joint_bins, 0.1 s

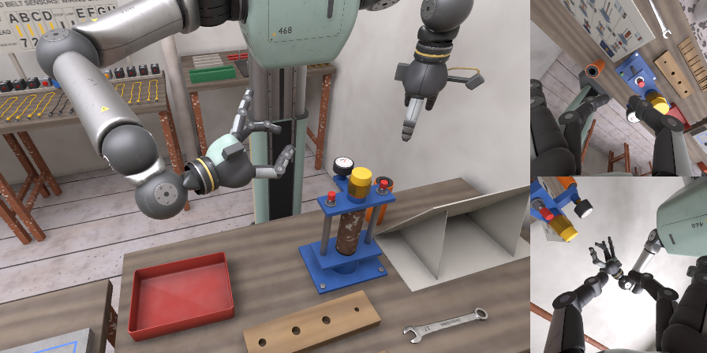R joints 73 61 -89 90 -40 80 -23, 461 -172 429, -38 93 1, -78 -33 53, 28, tips 0 -24 145, 23 103 129, 0 21 146, -23 103 129. L joints 127 29 -118 121 -67 23 -46, 446 126 396, -1 1 -100, 71 -71 -1, 28, tips 0 24 145, 23 -102 130, 0 -21 146, -23 -102 130. Torso joints 853. Base. Camera 927 -318 734, -76 19 -62, 26 96 -3

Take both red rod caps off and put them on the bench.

149 122 111 132 120 118 117 57 128 128 128 128 128 128 128 128 128 128 128 128 128 128 128 128 128 128 128 56 128 128 128 128 128 128 128 128 128 128 128 128 128 128 128 128
